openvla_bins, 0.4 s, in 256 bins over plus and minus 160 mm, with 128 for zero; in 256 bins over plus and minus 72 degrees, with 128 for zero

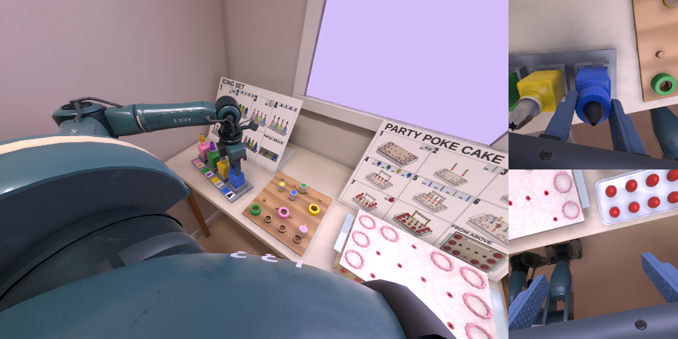R 451 232 112, 0 69 72, 79 44 -43, 110. L -66 -6 587, 1 69 72, 44 65 -63, 37. Base. Head 38 46. Camera 534, 0 -69 -72

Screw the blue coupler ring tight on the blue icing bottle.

128 128 128 128 128 128 255 128 128 128 128 128 128 121 128 128 128 128 128
